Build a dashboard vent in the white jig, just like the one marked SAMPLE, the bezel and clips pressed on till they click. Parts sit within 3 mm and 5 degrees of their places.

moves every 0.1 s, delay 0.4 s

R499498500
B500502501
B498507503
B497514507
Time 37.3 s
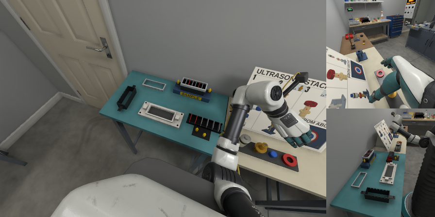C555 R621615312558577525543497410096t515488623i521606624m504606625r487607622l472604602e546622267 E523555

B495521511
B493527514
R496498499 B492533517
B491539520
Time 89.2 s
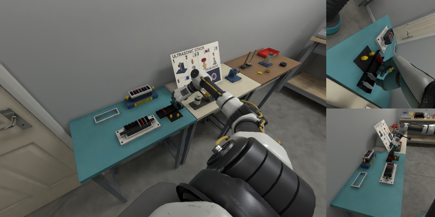C547 R523651405476588540415501448010t515534625i524559625m506560625r490541566l479539560e574595326 E459547

Rt500504499i500498499m500498499
Rt501510496i499496498m500497498r500500498l500500498
R499497498t502515494i498495497m499495497r500500497
R499490499t502514494i498494497m499494496l501500497
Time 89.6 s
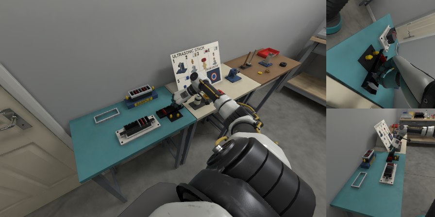C547 R523656405476588540415500448000t515539625i524554626m506555626r490541566l479539560e571598325 E459547

R499480498m499493497r500500497l501501497
R495468495r500500497
R488460490r500500497l500500498
R475462480500499500500t502514495r500500497l500500498
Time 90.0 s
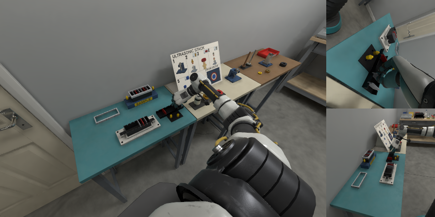C547 R523655405476588540414500448000t515542624i523554625m506554625r490540564l479539558e571597325 E459547

R463469471
R455479464500499501500i499492497r500501497l500501498
R452485463
R452490463500499501500
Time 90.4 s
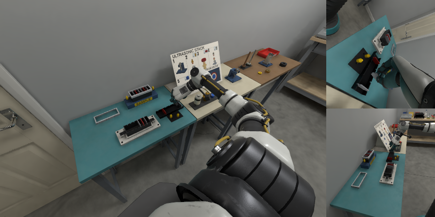C547 R520644403476588540414501448000t515541624i523554625m506555625r490540561l479540555e577592325 E459547

R451492463r499501498l500501498
R452495463500499501500
R451496463
R451498462
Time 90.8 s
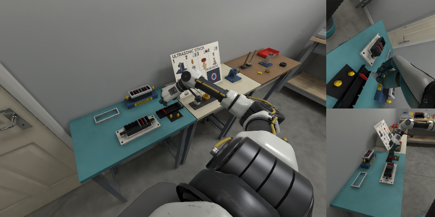C547 R503637390476588540415500447000t515541624i524554625m506555625r490541558l479541553e582589323 E459547

R451501463500499500500
R453506464
R457510468
R471517477
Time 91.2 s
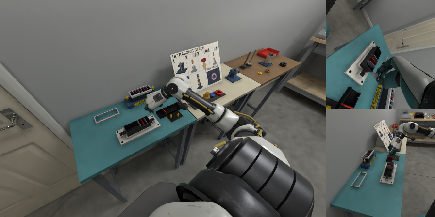C547 R482635374474588540416500446000t515541624i524554625m506555625r490542556l478541551e569609317 E459547

R486522488
R497517496
hold
hold
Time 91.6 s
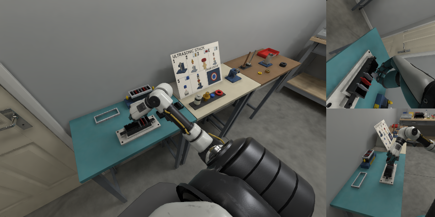C547 R466639362474588539416499446000t515541624i524554625m506555625r490542556l478541551e546626305 E459547

hold
hold
hold
R499499499
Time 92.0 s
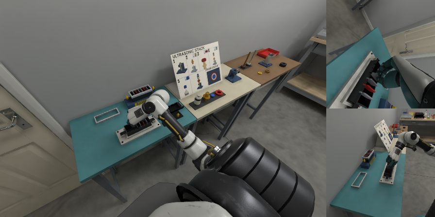C547 R465644361474588539416500446000t515541624i524554625m506555625r490542556l478541551e545628302 E459547

hold
R499499500
hold
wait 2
R500499498502499501500
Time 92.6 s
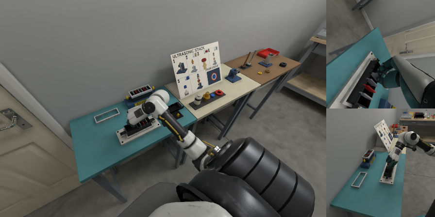C547 R465644361474588539416500446000t515541624i524554625m506555625r490542556l478541551e544628302 E459547

R500501497503499502500
R500503498
R500504498501500501500
R499504499
R499503499
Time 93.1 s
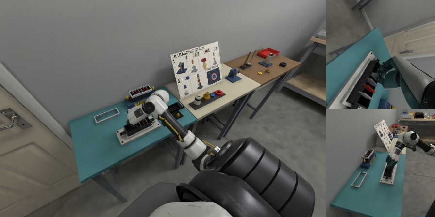C547 R465644361473587540416500445000t515541624i524554625m506555625r490542556l478541551e545628301 E459547

hold
hold
R499499499
hold
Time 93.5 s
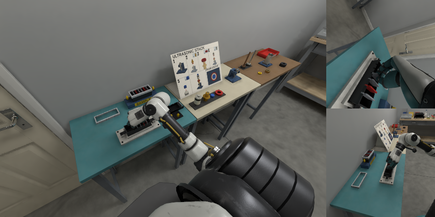C547 R465646361472587541416499445000t515541624i524554625m506554625r490542556l478541551e546628300 E459547

hold
Rt501507498i499496499m500496498r500501500
R498499498t500501500i500500501m500499500r500500499
Rt500498500i500502500m500502500r500499500
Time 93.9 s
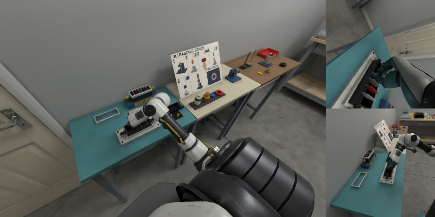C547 R465647361472587541416499445000t515541624i524554625m506554625r490542556l478541551e546629300 E459547

R498498498t500496500i500504500m500505500r500499500
R498498498t500496499i500505499
R499498497r500501500
R501497496
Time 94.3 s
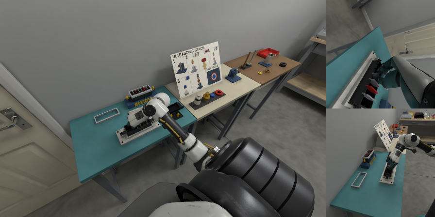C547 R465647361472587542416499445001t515539625i524554626m506555626r490542556l478541551e545629300 E459547

R502495495
R501487496r500499502l500499501
R502480500r500498506l500498505
R512478511r500499506l500499504
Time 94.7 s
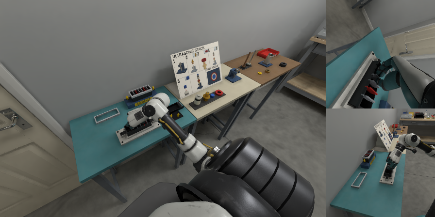C547 R465646360472587541416499445009t514535624i524559625m506559626r490542556l478541551e546629299 E459547

R524482522500501499500
R534489530499501499500r500500502l501499503
R538495533499501499500r500499503
R539499535499501499500r500500502l501499503
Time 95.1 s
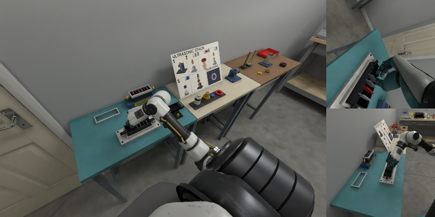C547 R466641360472586542416499445009t515535624i524559625m506560626r490540560l478540554e547628301 E459547

R538502534r500500502
R538504534499500499500r500500502l500500502
R538506534499500499500
R538511534499501499500r500500501
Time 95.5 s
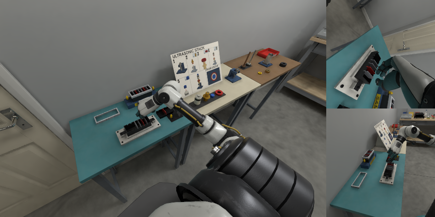C547 R481638373474587541416500446009t515535624i524559625m506560626r490540564l479539558e567611315 E459547

R534516531499501499500
R524523522
R514526512500501499500
R505519503
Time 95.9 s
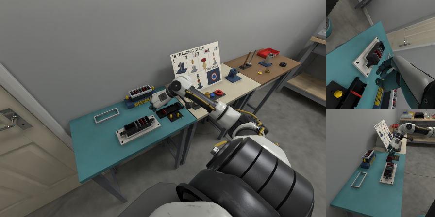C547 R494640386475588540416500447009t515535624i524559625m506560626r490540566l479539559e575601320 E459547

hold
hold
hold
hold
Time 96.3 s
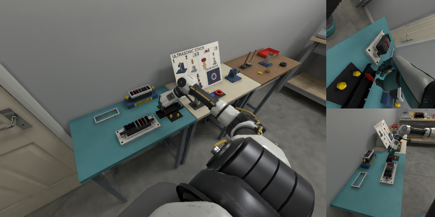C547 R503650394476589539415500448009t515535624i524559625m506560626r490540566l479539559e573601321 E459547

hold
R500506500
R499512500499500499500t500504501i499496501m500494500
R499514500
R499510499t500504500i499495500
R500505499t500506499i500493499m500495499
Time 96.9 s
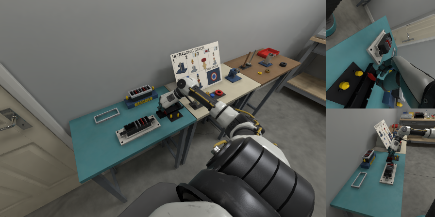C547 R504651394476589540415501448009t515535624i524559625m506560626r490540566l479539560e572602321 E459547

Rt501506498i500496499m500497499r500500499
Rt502511496i499495498m500495497r500500497l501501498
R500498499t502516494i498494497m500493496
R499491500r500500497l501501497
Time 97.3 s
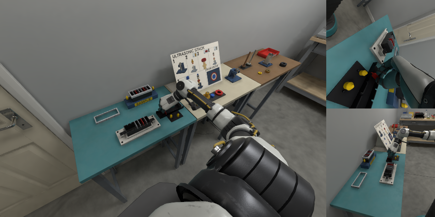C547 R504656394477589539415501448002t515538625i523556626m506554626r490540566l479539560e570605320 E459547

R499482499t502514495r500500497
R496469497r500500497l500500498
R492462492500499500500r500500497l500500498
R480462483500499501500
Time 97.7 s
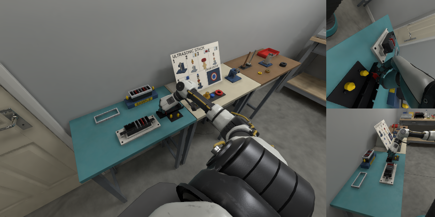C547 R504656394477589539415501448000t515540624i524554625m507553625r490540564l479540558e570605320 E459547

R469467474r500501497l500501498
R461476467
R457483464500499500500r500501498l500501498
R455490463
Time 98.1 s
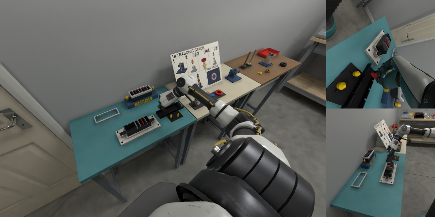C547 R502647393477589539415501448000t515540624i524554625m507553625r490540561l479540555e573600321 E459547

R454493463500499501500r500501498l500501498
R455496463
R455499464
R458506465500499500500r499501499
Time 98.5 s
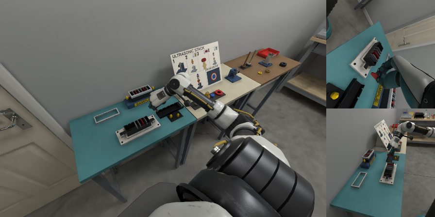C547 R489637382476589538415500447000t515540624i524554625m507553625r490541558l478541553e571604320 E459547

R462512468
R475518478
R488521489
R498516497
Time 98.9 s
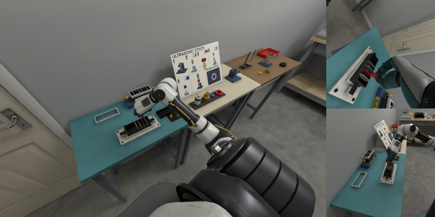C547 R470636366475589538416499446000t515540624i523554625m507553625r490542556l478542551e547624309 E459547

R500507499501500500500
hold
R499498499
hold
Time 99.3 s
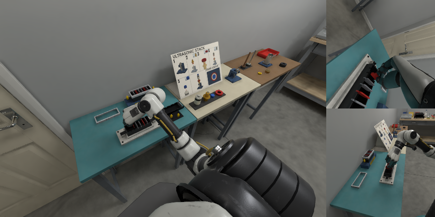C547 R462642359475589538416500445000t515540624i523554625m507553625r490542556l478542551e538629301 E459547

R499498499
R499498499502499499500
R499500499
R499502499
